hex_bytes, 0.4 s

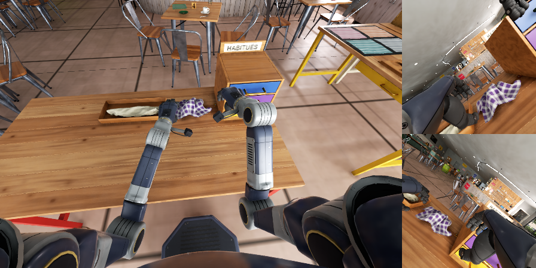R 92 440 459, -12 91 41, -25 -43 87, 49, tips 14 15 125, 21 78 125, 4 79 126, -13 80 122, -27 82 109. L -120 527 502, 4 79 61, -6 61 -79, 43, tips 15 -18 125, 21 -75 126, 4 -76 126, -13 -77 122, -28 -79 109. Base. Head -6 54. Camera 662, 0 81 58, 100 0 0

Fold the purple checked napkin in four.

8008008008008008007D68008008008008008008008008008008008008008008009797D6A678FB8147F18DD80182D8037F37E880080080080080181D8017FF819800800800800800800
